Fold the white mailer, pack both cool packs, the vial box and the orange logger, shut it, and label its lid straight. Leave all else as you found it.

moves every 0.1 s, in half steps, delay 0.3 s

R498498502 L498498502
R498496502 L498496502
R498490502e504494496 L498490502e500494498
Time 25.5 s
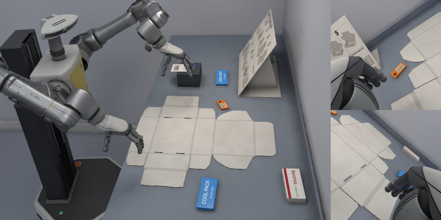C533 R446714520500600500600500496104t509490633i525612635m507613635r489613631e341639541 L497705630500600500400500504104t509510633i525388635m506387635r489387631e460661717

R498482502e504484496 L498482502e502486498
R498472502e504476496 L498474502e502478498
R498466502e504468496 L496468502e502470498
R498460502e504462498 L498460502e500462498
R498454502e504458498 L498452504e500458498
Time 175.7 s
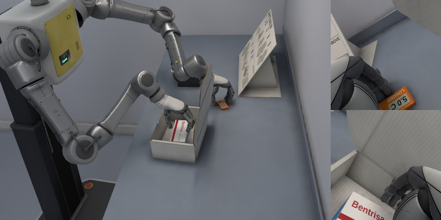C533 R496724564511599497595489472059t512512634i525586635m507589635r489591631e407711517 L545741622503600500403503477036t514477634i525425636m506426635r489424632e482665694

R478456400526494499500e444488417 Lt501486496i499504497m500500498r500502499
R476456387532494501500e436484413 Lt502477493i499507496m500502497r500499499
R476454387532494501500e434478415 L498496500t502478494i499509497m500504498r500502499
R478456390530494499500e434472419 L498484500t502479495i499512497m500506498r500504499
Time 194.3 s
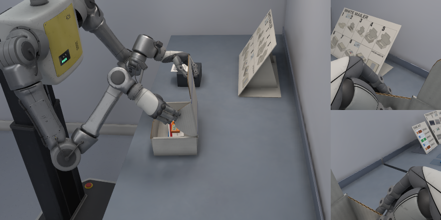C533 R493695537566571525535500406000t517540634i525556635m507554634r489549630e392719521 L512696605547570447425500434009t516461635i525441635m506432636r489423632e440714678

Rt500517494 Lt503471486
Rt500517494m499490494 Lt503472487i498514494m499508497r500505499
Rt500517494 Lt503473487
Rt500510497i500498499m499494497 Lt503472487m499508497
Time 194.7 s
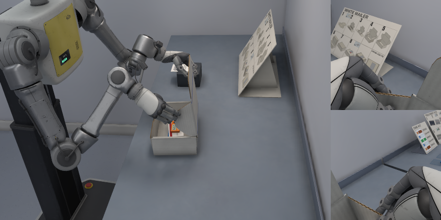C533 R494695537566571525535500406000t517540634i525556635m507554634r489549630e393719521 L512696605547571447425500434001t517457633i524445634m507435634r489425631e440714678

Rt500502500i500499500m499499500 Lt503471487i494512494m500509497
Rt500499500i500501500m499500500 Lt503471487r500504499
Rm500501500r500501500 Lt503471486
Ri500502500r500502500 Lt503472486i496514493
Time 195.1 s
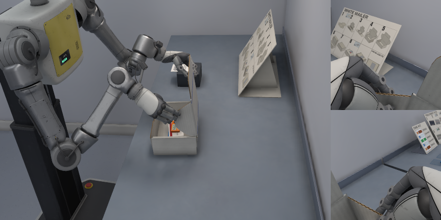C533 R494695537566571525535500406000t517540634i525556635m507554634r489549630e393719521 L512696605547571447425500434000t517457633i528447634m506436634r489426631e440714678

Rt500500499m500501500r500502500 Lt503472487m499508496
Rt499496500i500504500m500504500r500505500 Lt503472487
Rt499492499i500509500m500510500r500508500 Lt502472487
Rt499491500i500512500m500512500r500513501 Lt502472486
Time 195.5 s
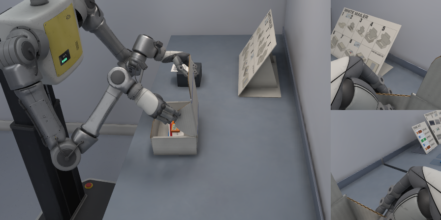C533 R493694537566571525535500406002t516538635i525557635m507556634r489550630e392719521 L512696605547571447425500434000t517457634i525446634m507436635r489426631e440714678

Rt499495500m500514500r500516502 Lt502472486
Rt500499500m500506501r500511501 Lt502472486
Rm500501501r500506500 Lt502472487i496515492
R502500502500496500500r500502500 Lt502473487
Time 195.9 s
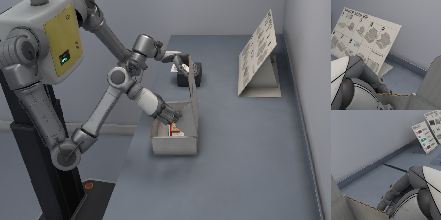C533 R493694537566571525535500406018t515531634i525566635m507565634r489559630e392719521 L512696605547571447425500434000t517457634i525446634m506436635r489426631e440714678

R514500504500490500500 Lt502473487
R526500505498484500500 Lt502472487i500517492
R534500507498480500500e515486470 Lt502472487
R530500507500480498500e513488470 Lt501472487
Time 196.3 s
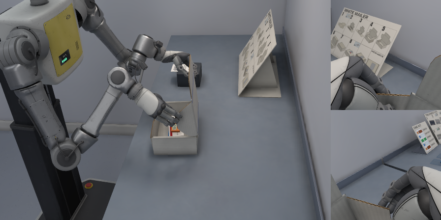C533 R494695537566571526536500407024t515530634i525571635m507571635r489571631e393718521 L512695605547570447425500434000t517457633i521444634m506437634r489428631e440714678

R516498504e508494484 Lt501473487
Re502498496 Lt501473487
Lt501473487
Lt501473487
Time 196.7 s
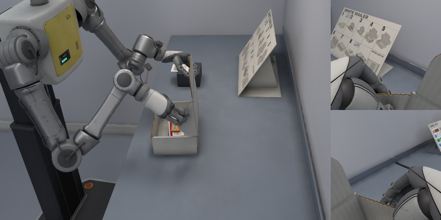C533 R500695539562571533547500412024t515530634i525571635m507571635r489571631e395716516 L512696605547570447425500434000t517457633i523445634m506437634r489428630e440714678

Lt501473487
Lt500473488
R496498500 Lt500473488
Lt500473487r500501500
